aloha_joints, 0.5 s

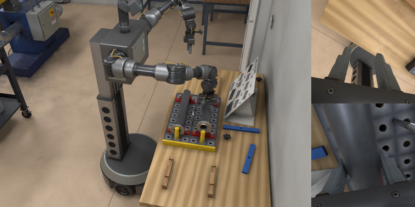R joints 97 10 -116 73 -69 14 60, 603 -136 978, 0 0 -100, -100 -6 0, 51. L joints 127 61 -124 135 -77 11 5, 377 383 1082, 0 0 -100, 42 -91 0, 39. Torso joints 816. Base. Camera 767 -1583 2238, -25 73 -64, 95 30 -3
[2.209, 1.062, -2.157, 2.357, -1.349, 0.198, 0.094, 0.36, 1.700, 0.176, -2.017, 1.276, -1.203, 0.243, 1.051, 0.46, 0.816, 0.000, 0.000, 0.000]

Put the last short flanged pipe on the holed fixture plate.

[2.211, 1.064, -2.157, 2.362, -1.350, 0.197, 0.097, 0.36, 1.644, 0.176, -2.031, 1.252, -1.168, 0.204, 1.037, 0.37, 0.816, 0.000, 0.000, 0.000]
